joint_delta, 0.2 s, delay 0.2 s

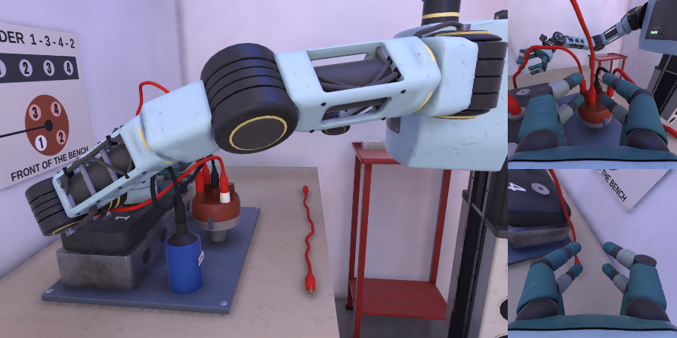R joints 46 39 -42 79 -92 39 -161, 675 -146 143, 63 66 -41, 76 -41 50, 29, tips 19 -23 131, 19 22 131, -19 23 131, -19 -23 131. L joints 90 35 -134 47 -156 -104 -31, 504 180 191, -34 -94 -1, -94 34 0, 26, tips 19 21 131, 19 -21 131, -19 -21 131, -19 21 131. Torso joints 683. Base. Camera 201 746 366, 26 -93 -28, -96 -26 -2

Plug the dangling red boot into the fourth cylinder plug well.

R496497501496501498494499i500499500m500499500r500501500 L565529497559501515537500t500500500i500500500m500500500r500500500 T459 B500500500
